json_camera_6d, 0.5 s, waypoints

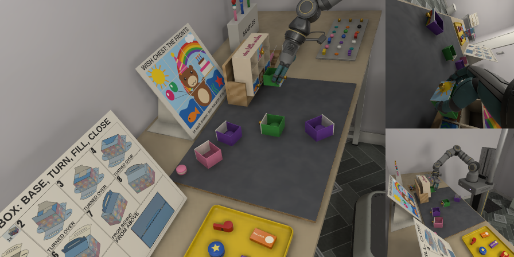R 287 -171 1114, -15 65 74, -49 60 -63, 48, tips 12 7 105, 18 67 105, 3 67 106. Base. Camera 677, -19 -77 -61
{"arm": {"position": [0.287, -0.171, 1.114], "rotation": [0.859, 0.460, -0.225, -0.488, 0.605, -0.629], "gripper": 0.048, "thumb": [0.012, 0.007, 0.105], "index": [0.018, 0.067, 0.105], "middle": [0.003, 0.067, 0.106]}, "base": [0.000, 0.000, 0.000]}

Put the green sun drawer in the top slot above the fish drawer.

{"arm": {"position": [0.281, -0.172, 1.117], "rotation": [0.859, 0.460, -0.225, -0.488, 0.605, -0.629], "gripper": 0.033, "thumb": [0.014, 0.017, 0.104], "index": [0.018, 0.060, 0.105], "middle": [0.003, 0.064, 0.105]}, "base": [0.000, 0.000, 0.000]}
